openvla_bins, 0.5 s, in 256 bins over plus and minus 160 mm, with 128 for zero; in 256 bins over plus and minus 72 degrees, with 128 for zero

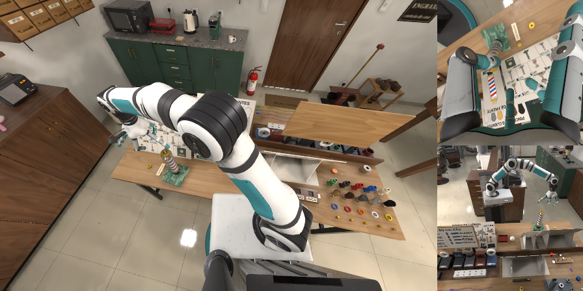R -342 -24 691, -1 50 87, 4 -87 50, 64, tips 0 -39 141, 110 -36 132, 24 32 142, -23 32 142, -112 -36 129. Base. Camera 936, 0 -54 -84

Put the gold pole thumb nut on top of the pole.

129 127 128 128 128 128 102 128 128 128 128 128 128 128 128 128 128 128 128 128 128 128 137 178 128
